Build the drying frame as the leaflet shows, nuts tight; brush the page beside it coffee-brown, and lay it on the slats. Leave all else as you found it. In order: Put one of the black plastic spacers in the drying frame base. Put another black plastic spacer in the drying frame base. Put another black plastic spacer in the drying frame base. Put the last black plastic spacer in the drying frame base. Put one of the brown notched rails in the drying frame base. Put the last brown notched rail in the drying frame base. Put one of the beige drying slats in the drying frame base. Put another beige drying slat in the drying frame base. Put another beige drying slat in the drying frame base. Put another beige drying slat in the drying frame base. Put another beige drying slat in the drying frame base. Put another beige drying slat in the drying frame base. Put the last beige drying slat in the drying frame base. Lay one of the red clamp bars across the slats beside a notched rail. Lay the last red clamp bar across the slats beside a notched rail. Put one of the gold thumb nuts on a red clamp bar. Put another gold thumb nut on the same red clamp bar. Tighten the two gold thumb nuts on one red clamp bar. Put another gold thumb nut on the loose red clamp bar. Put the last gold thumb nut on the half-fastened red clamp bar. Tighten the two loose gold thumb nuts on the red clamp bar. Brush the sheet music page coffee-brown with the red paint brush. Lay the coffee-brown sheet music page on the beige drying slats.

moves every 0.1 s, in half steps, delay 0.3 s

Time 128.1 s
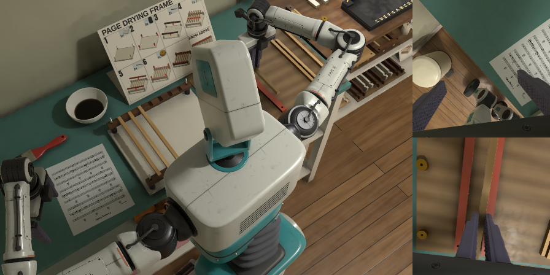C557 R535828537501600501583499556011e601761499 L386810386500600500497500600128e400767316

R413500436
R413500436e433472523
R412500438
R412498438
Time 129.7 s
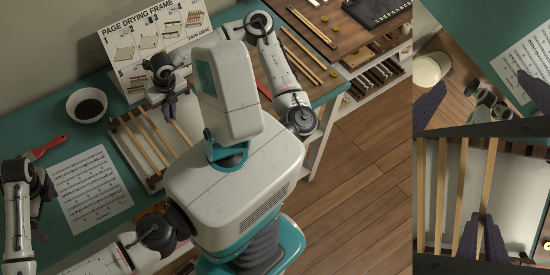C557 R463830483501600500583499556011e534749506 L386810386500600500497500600128e400767316

hold
R500510500
R501520498
R501534498
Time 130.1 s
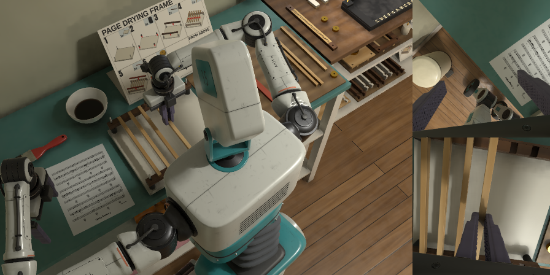C557 R462831482500600500582500557011e532749506 L386810386500600500497500600128e400767316

R502544501
R502538501
R500526500
R500518500
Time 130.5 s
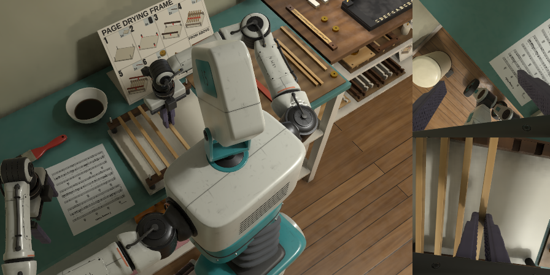C557 R463837482500600500582500557011e532752506 L386810386500600500497500600128e400767316

R500516500498500499500
hold
R500508500
hold
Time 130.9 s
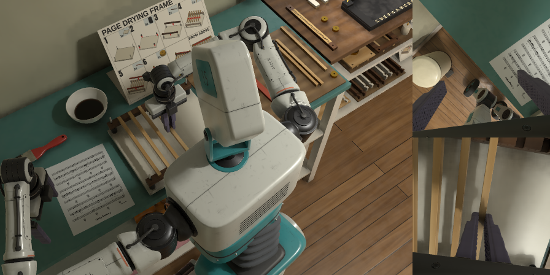C557 R463842482500600500582500557011e531755507 L386810386500600500497500600128e400767316

hold
R500506500
R500504500
R497504501
R496504499
hold
R495504497
hold
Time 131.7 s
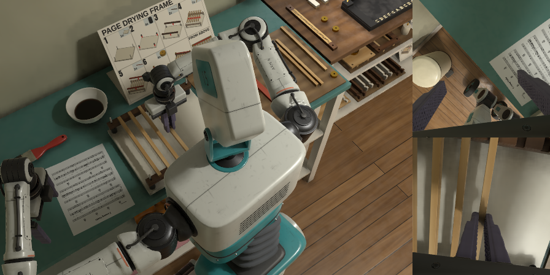C557 R463842482501600500582500557011e531755507 L386810385500600500497500600128e400767316

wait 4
R498504499
R500504500
R502504501
R503504502
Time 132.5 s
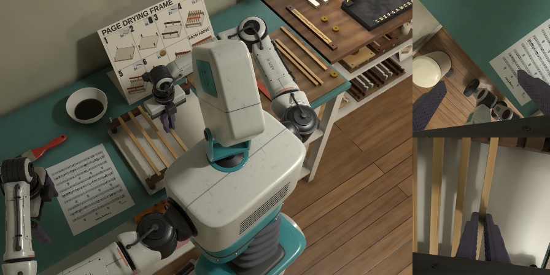C557 R462842482501600500583499556011e530755506 L386810386500600500497500600128e400767316

R503504502e503492499
R505502503e503492499
Re500500500
hold
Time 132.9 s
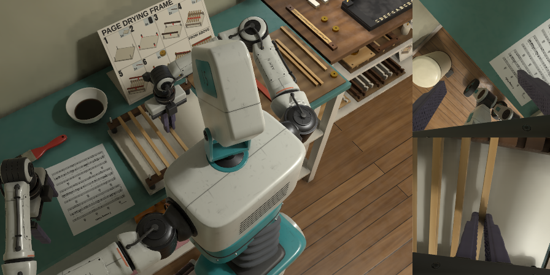C557 R462843482500600500582500557011e531755507 L386810386500600500497500600128e400767316

hold
R502502501
R499504502
hold
R500502500
hold
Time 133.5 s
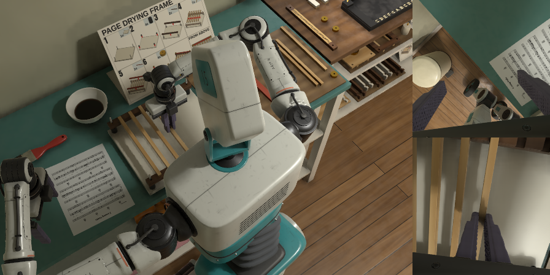C557 R463843483500600500583500556011e531755507 L386810386500600500497500600128e400767316

hold
R500500500500500500515
hold
hold
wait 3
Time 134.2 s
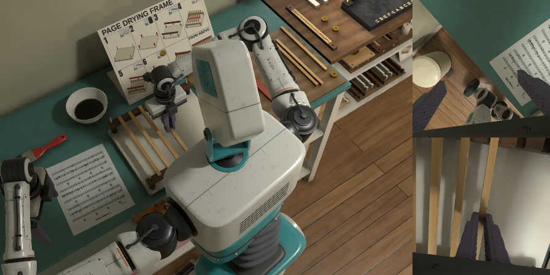C557 R463843483500600500583500556011e531755507 L386810386500600500497500600128e400767316

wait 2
R500484500
R503464502500500500505
R516442513502500501500
R533434526503500502500
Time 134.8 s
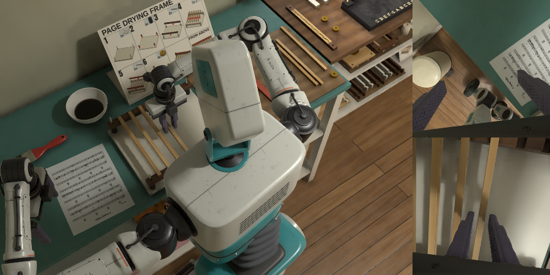C557 R463843483500600500583500556026e531755506 L386810386500600500497500600128e400767316

R558450547505500503500
R577476562505500503497
R586494570505500503500
R587500571506500502500e602504505
